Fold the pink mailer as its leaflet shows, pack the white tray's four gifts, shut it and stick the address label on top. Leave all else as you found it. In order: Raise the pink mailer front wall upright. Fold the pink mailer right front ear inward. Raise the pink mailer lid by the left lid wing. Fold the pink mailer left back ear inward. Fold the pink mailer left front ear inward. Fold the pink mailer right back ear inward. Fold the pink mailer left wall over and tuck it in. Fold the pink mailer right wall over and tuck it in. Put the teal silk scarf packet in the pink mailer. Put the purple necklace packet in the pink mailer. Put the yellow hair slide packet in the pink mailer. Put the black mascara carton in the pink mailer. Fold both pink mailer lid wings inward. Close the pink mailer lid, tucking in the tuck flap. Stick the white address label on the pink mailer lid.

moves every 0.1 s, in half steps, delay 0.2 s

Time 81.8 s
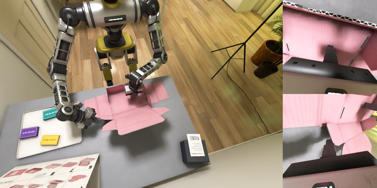C562 R457690306568574503557445561000e387655368 L498701348492599492595510531000e545662408

R561496557507514528500
R578506543505512525500
R578510515502512520500
R567514501502510515500
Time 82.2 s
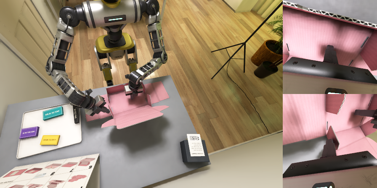C562 R469688318551586500574456551000e389655367 L498701348492599492595510531000e545662408

R555524487501510513500
R542532481500510512500
R524522486500506507500
R509508495
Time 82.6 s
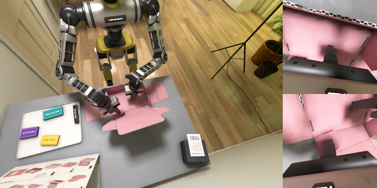C562 R481693316541591497582464544000e403656362 L498701348492599492595510531000e545662408

hold
hold
hold
hold
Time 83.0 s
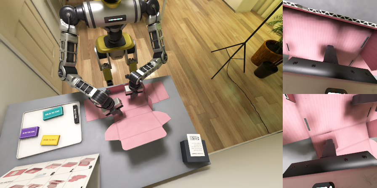C562 R482693316540591497583465544000e404656362 L498701348492599492595510531000e545662408

R498504497
R498506497
hold
hold
hold
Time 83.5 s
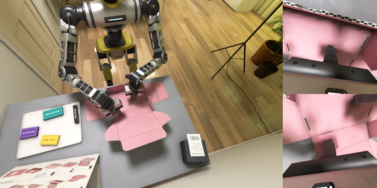C562 R482694316541591497583465544000e404656362 L498701348492599492595510531000e545662408

R480488525493510511500
R459476553488518523514
R454472564487518526507
R450474557488516528528
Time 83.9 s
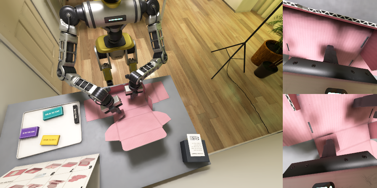C562 R477691322532594489588474539010e400656364 L498701348492599492595510531000e545662408

R441490546496512533500
R438504533503508533500
R461506516503504521500
hold
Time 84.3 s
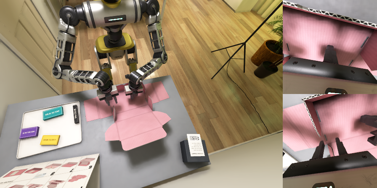C562 R465688332509598483595497532038e395656365 L498701348492599492595510531000e545662408

R499500498
hold
hold
hold
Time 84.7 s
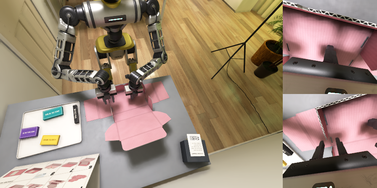C562 R463689333505598483595500531038e395656364 L498701348492599492595510531000e545662408

hold
hold
R502500499
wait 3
R508506474503500501497
R517508449505500501508
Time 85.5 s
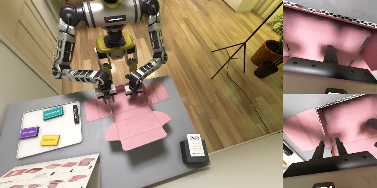C562 R463688333505598483595500531038e395656364 L498701348492599492595510531000e545662408

R518508439508498502497
R515508438505498501500
R515508438505498501497
R514506444505498501500
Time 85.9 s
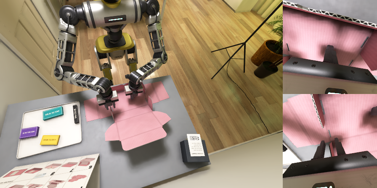C562 R467690320504599488595500532032e402653360 L498701348492599492595510531000e545662408

R509504467503500501497
hold
R499502498
R499502498500500500497
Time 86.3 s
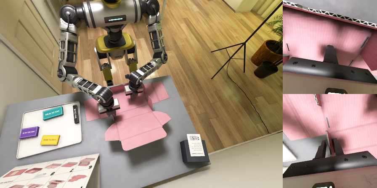C562 R469691313503600491595500532026e408650357 L498701348492599492595510531000e545662408

hold
R502502499500500500497
hold
R500500500500500500497
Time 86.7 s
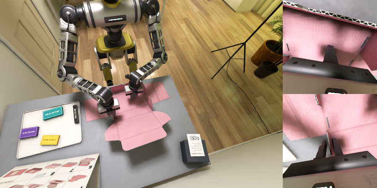C562 R469691313503600491595500532020e407650357 L498701348492599492595510531000e545662408

hold
R499502498500500500497
hold
R499502498500500500497
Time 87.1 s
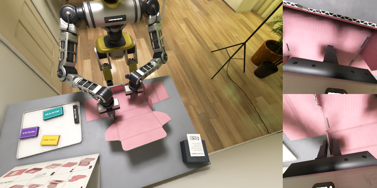C562 R469691313503599491595500532014e407650357 L498701348492599492595510531000e545662408

hold
R502502499500500500497
hold
R499502498500500500497
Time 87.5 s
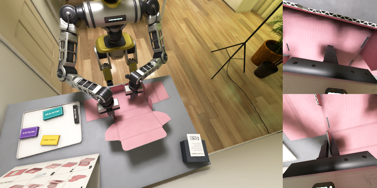C562 R469691313504599490595500533006e407650357 L498701348492599492595510531000e545662408

hold
R497502499
R495502515496500500500
R490504531493500500500
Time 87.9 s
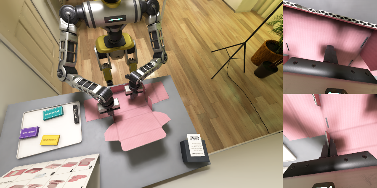C562 R469691313504599490594499533002e407650357 L498701347492599492595511531000e545662408

R487508542494500497508 L503514501
R489516545496496498500
R490526547497494499500
R492532539495498499500
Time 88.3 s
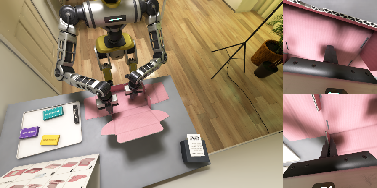C562 R466691319506598482595500532003e400654361 L497701348492599492595511531000e545662408

R494536534495498499500
R495536531495498499500
R498528520
hold
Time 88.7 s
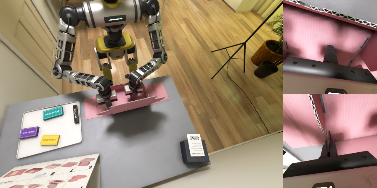C562 R464696326508596475595500532003e394657367 L497701348492599492595511531000e545662408

R503510505
hold
R502508503502498499490 L506508499
R502512503495498499500 L516476504496500498500
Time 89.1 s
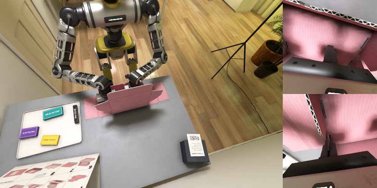C562 R464698327508596475595500532003e394658367 L497701348492599492595511531000e545662408

R503514505486498496500 L529440511492502498500
R501514506489498497500 L539418512488504500500e544480505
R501512506495498499500 L550416510488502503500e567462501
L559420510489500504500e585448507
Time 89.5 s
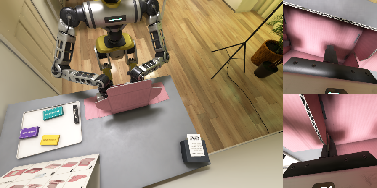C562 R464699327511594466595500532002e391659370 L503690350492599486595511529000e551660409

L565430513488498507500e590444520
L577454518489498509500e588456549
R500508504503498498500 L589480518488498511500e578472575
L594494520488498511500e569478592
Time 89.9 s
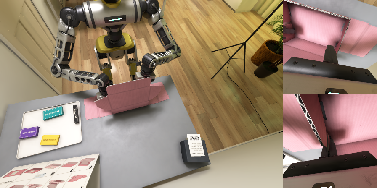C562 R464699327512593465595500532002e390659370 L518675353488597477594519528000e570649415

R500508504505500497500 L597496520488498511500e558480596
R500508504506500494500 L596498523490498510500e544482597
R500508504506500490500 L595502524491498512500
R500506504508498486500 L595506524494500513500
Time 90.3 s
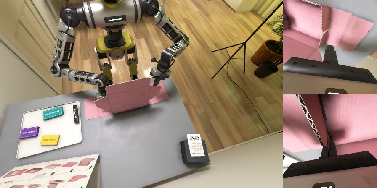C562 R464699327515593465595497532002e389659371 L539674358480593468591530528000e583645436

R499506503509498483500 L595510524495500512500
R499506503509500483500 L580524519495500512500
R499506503508500486500 L557542515496500514500
R499506503506500490500 L526556508497500515500
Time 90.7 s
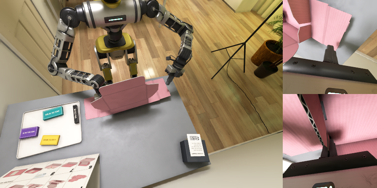C562 R464699327525592469593485532002e384658373 L559676363471588464588540526000e588637453

R499506503504500491500 L495560499496500516500
L463546489493500525500
R500506504503500498500 L443530482490498531500
L435520480489498534500
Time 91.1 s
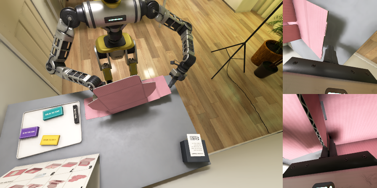C562 R463699327531590470592479532002e382658375 L559688363458582461581554524000e586641457

R502506503502500503500 L436514481492500530500
R502508503499500514500 L450492485494500517500
R502508503496500525500 L464470490
R502508503495498528500 L466458489
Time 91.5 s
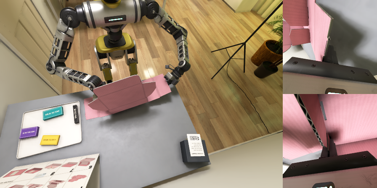C562 R464699327527591469593484532002e384658374 L546690359442568455568571521000e581649455

R501508502496498525500 L462456487
R501508502 L455460487
L450466485
L444474484
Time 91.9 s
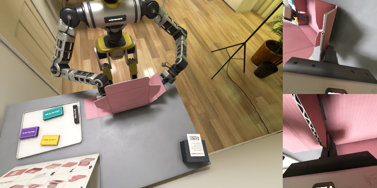C562 R464699327513593465595499532002e390659371 L537681356443568455568570520000e581649452

L442480483
L440490484
L440496484
R502508503502498503500 L464500490
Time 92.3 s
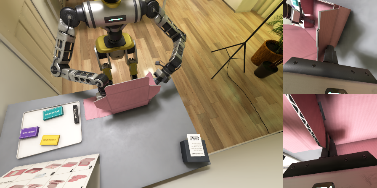C562 R464699327513593465595499532002e390659371 L525676353443569455568570520000e579652445

hold
hold
hold
L509516495506504503540
L516528495512508505540
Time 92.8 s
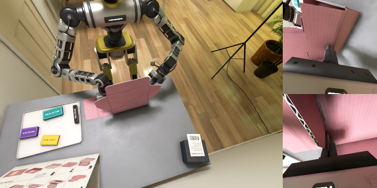C562 R464699327513593465595499532002e390659371 L520676352443569455568570521000e577654442

L500522493510506501537
L480510489506502494519
L472502488503500489500
L473502490504500486500
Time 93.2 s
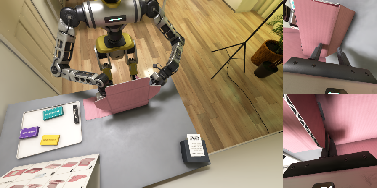C562 R464699327512593465595499532002e390659371 L522680351441571462569569523058e576654438

L480506493509500479500
L489510497511500471500
L495512499512500468500
L495512499512500468500
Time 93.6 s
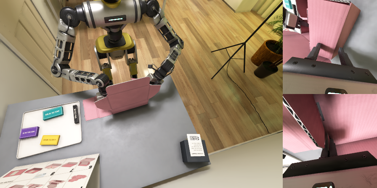C562 R464699327512593465595500532002e390659371 L517680349451580465577558525058e574654430

L496514500512500465500
L498518501512500465500
L500522500512500465500
L499524498511498466497
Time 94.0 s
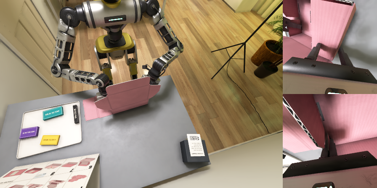C562 R464699327512593464595500532002e390659371 L515683349473592473589535529058e570652419

L500526500506498466500
L504530500502500467494
L505534501494500473500
L508540502487498482488
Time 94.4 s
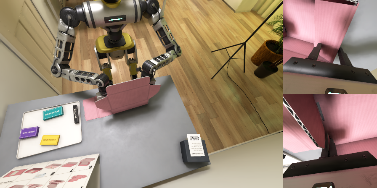C562 R464699327512593464595500532002e390659371 L515688349498598478594509531050e564652411

L513542502483500487500
L511540503482502492490
L519526505486500496470
L521516509
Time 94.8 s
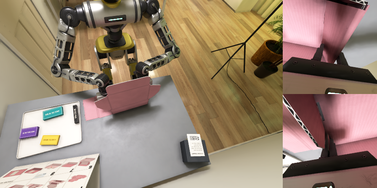C562 R464699327512593464595500532002e390659371 L518695349512594468595499532030e565654415

L518518508
L513522506
L505526504
L502530503
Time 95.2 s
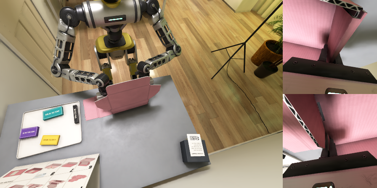C562 R464699327512593464595500532002e390659371 L520696350512592463595501532010e567654418

L502532503504502502497
L502534503503502501497
L502536503503502501497
L502540503504502502504
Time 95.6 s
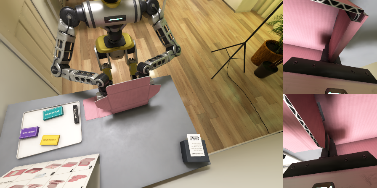C562 R464699327512593464595500532002e390659371 L521697350513592463595500532009e567655418

L503538505
L502532503504502502500
hold
hold
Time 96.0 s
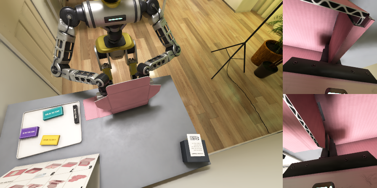C562 R464699327512593464595500532002e390659371 L521699350513592463595500532009e567655419

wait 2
R501502497500500500500
hold
L502530503
hold
R501502497500500500520 L502526503
L502512503500500500500
R499488503504500500500 L502504503
R495448515513500499500 L499502503
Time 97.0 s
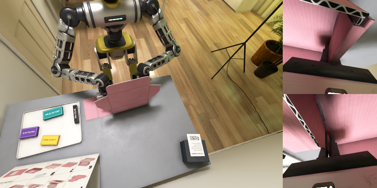C562 R464699327512593464595500532022e390659371 L521699350513592463595500532009e567655419

R491414521517498497500 L501502502
R492404523516498495500
R484416505516500491488 L504500495498500501500
R471448461515502482500 L514500485
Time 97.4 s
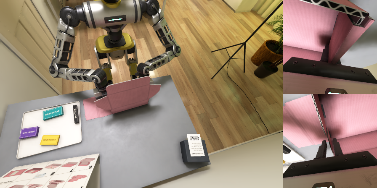C562 R462683331514596474594495533022e390655367 L521699350513592463595500532009e567655419

R458478427513502474487 L523500473499502503500
R452490417510502469500 L527500466498502504500
R444492424509502472500 L527498466497502506500
R424500444507502480500 L528496468495500515500
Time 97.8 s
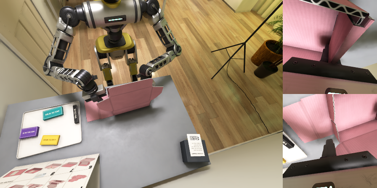C562 R454675318531594484592474530000e383651367 L525699345511592463595501532009e568654419

R412508463503500485500 L529494470493500520500
R412516475504500486500 L526494473493502520500
R426532480504500486500 L520496479494502517500
R457560486504500486500 L510498490495500515500
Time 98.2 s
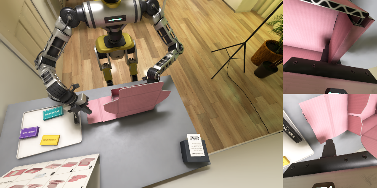C562 R436677308544589488587461528000e372647372 L531698339499591459594514530009e572652421

R494570497504502484500 L503500498494498510500
R535552512507502475500 L501500502
R563530521510500469500 L501498502499500503500
R570522522511500466500
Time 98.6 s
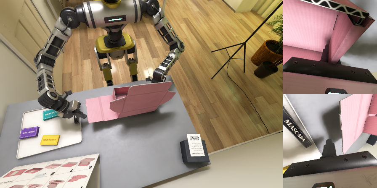C562 R434689308557582491581447526000e372652378 L533698337493590456593522530009e573652424

R563512521511500471500 L499502498502500496500
R546488515506500483500 L497502499506500483500
R534468511502500492500 L496502500508500474500
R537456511 L496504500509500472500
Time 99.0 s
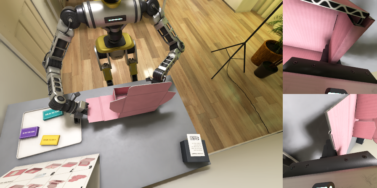C562 R447691312572569497568430521000e377658380 L533698337497591458594517530009e572652422

R542456513 L499506498508500477500
R548460511 L500504500504500486500
R552466514
R556472516
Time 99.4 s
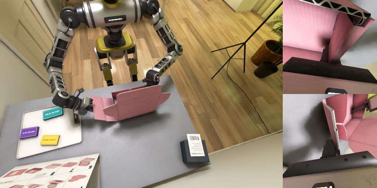C562 R456681315573568497567429521000e379658377 L532698337511592462595502531009e568652416

R558482520
R560490521
R555496519
R528498509
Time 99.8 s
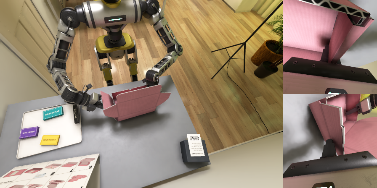C562 R469677319573568497567429521000e385660375 L532699337512592463595501531009e568652416

R508498502
hold
hold
R500508496503496501520
R498516489507492500540
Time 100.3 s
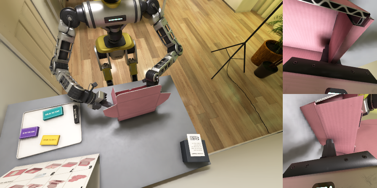C562 R472677320573569497568429521000e387660374 L532699337511592463595501531009e568652416

R497518488510490501500
R503514494507490500513
R512510500503494505500
R525504507498498508509
